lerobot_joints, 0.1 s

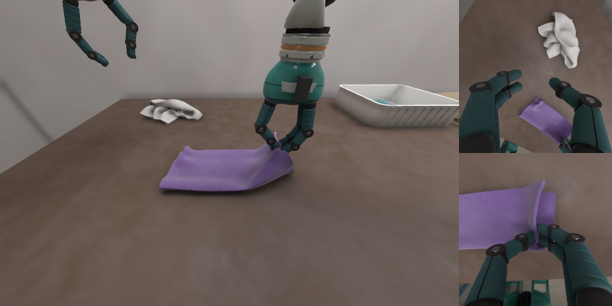R joints 107 43 -112 98 -76 55 -20, 448 -98 77, 0 1 -100, -3 -100 -1, 0, tips 0 -6 143, 12 8 145, -12 9 146. L joints 112 56 -109 73 -70 66 -16, 604 258 217, 20 3 -98, 64 -76 11, 44, tips 0 31 145, 12 -30 147, -12 -30 147. Torso joints 484. Base. Head 0 38. Camera 194 0 253, 79 0 -61, 0 -100 0
{"right_j1.pos": 107.4, "right_j2.pos": 43.1, "right_j3.pos": -111.6, "right_j4.pos": 97.9, "right_j5.pos": -76.1, "right_j6.pos": 55.4, "right_j7.pos": -20.3, "right_grip.pos": 0, "right_thumb_x.pos": 0.0, "right_thumb_y.pos": -6.4, "right_thumb_z.pos": 142.8, "right_index_x.pos": 11.5, "right_index_y.pos": 8.0, "right_index_z.pos": 144.9, "right_middle_x.pos": -11.5, "right_middle_y.pos": 9.3, "right_middle_z.pos": 145.7, "left_j1.pos": 112.1, "left_j2.pos": 56.2, "left_j3.pos": -108.8, "left_j4.pos": 73.2, "left_j5.pos": -69.7, "left_j6.pos": 66.4, "left_j7.pos": -15.6, "left_grip.pos": 35, "left_thumb_x.pos": 0.0, "left_thumb_y.pos": 31.2, "left_thumb_z.pos": 145.3, "left_index_x.pos": 11.5, "left_index_y.pos": -30.1, "left_index_z.pos": 146.8, "left_middle_x.pos": -11.5, "left_middle_y.pos": -29.9, "left_middle_z.pos": 146.6, "t1.pos": 483.9, "forward.pos": 0.0, "left.pos": 0.0, "turn_left.pos": 0.0, "pan.pos": 0.1, "tilt.pos": 37.9}

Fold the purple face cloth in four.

{"right_j1.pos": 107.4, "right_j2.pos": 43.1, "right_j3.pos": -111.6, "right_j4.pos": 97.8, "right_j5.pos": -76.0, "right_j6.pos": 55.4, "right_j7.pos": -20.4, "right_grip.pos": 0, "right_thumb_x.pos": 0.0, "right_thumb_y.pos": 4.3, "right_thumb_z.pos": 138.0, "right_index_x.pos": 11.5, "right_index_y.pos": -1.5, "right_index_z.pos": 141.2, "right_middle_x.pos": -11.5, "right_middle_y.pos": -1.8, "right_middle_z.pos": 141.7, "left_j1.pos": 112.1, "left_j2.pos": 56.2, "left_j3.pos": -108.8, "left_j4.pos": 73.2, "left_j5.pos": -69.7, "left_j6.pos": 66.4, "left_j7.pos": -15.6, "left_grip.pos": 35, "left_thumb_x.pos": 0.0, "left_thumb_y.pos": 30.8, "left_thumb_z.pos": 145.3, "left_index_x.pos": 11.5, "left_index_y.pos": -29.5, "left_index_z.pos": 146.8, "left_middle_x.pos": -11.5, "left_middle_y.pos": -29.7, "left_middle_z.pos": 146.6, "t1.pos": 483.9, "forward.pos": -0.1, "left.pos": -0.1, "turn_left.pos": 0.0, "pan.pos": 0.1, "tilt.pos": 37.8}
